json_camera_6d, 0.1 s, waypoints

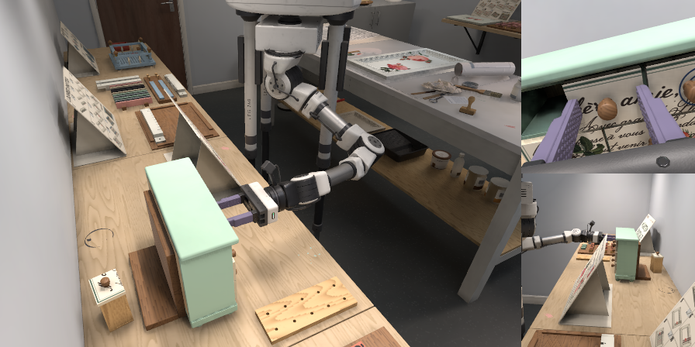R -92 95 811, -90 25 -35, -43 -50 75, 56. Base. Camera 718, 0 -83 -55
{"arm": {"position": [-0.092, 0.095, 0.811], "rotation": [-0.013, -0.832, -0.555, -0.433, -0.496, 0.753], "gripper": 0.056}, "base": [0.000, 0.000, 0.000]}

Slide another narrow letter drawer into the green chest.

{"arm": {"position": [-0.075, 0.090, 0.818], "rotation": [-0.015, -0.833, -0.553, -0.427, -0.495, 0.757], "gripper": 0.056}, "base": [0.000, 0.000, -0.001]}
